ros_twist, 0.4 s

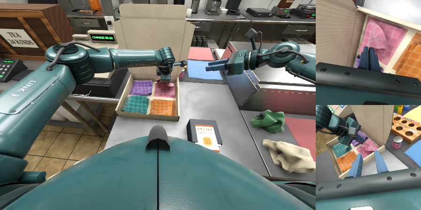R 529 -232 234, 49 73 -48, 83 -55 0, 30. L 608 -46 103, 48 -7 -87, -87 2 -48, 2. Base. Head 0 52. Camera 104 0 498, 62 0 -79, 0 -100 0

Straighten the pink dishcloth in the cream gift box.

right_twist: {linear: {x: 0.000, y: 0.000, z: 0.000}, angular: {x: 0.00, y: 0.00, z: 0.00}}
right_gripper: {position: 0.030}
left_twist: {linear: {x: 0.037, y: -0.006, z: 0.036}, angular: {x: 0.05, y: 0.12, z: 0.13}}
left_gripper: {position: 0.000}
cmd_vel: {linear: {x: 0.000, y: 0.000}, angular: {z: 0.000}}
head: {pan: 0.00, tilt: 0.00}
